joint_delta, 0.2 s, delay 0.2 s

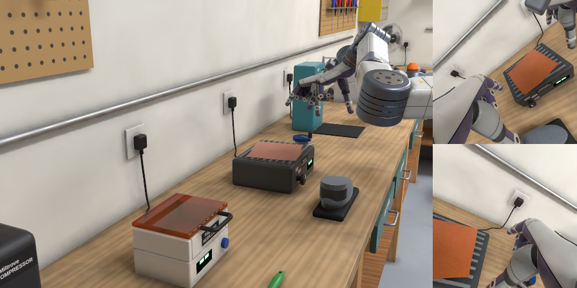R joints 69 30 -58 95 33 -83 64, 681 -122 218, 21 12 -97, 97 -18 19, 72, tips 15 -12 123, 15 105 124, 6 44 74, -10 40 67, -21 39 60. L joints 89 35 -71 113 60 -98 71, 540 93 271, 0 0 -100, -100 0 0, 72, tips 15 12 123, 15 -105 124, 6 -43 74, -10 -40 66, -21 -39 60. Torso joints 746. Base. Camera 238 1414 555, 43 -86 -28, -89 -45 -1

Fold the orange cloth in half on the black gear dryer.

R484496532457623541415499t500500500i500500500m500501500r500500500l500500500 L500500500500500500500499t500500500i500500500m500499500r500500501l500500500 B500500500
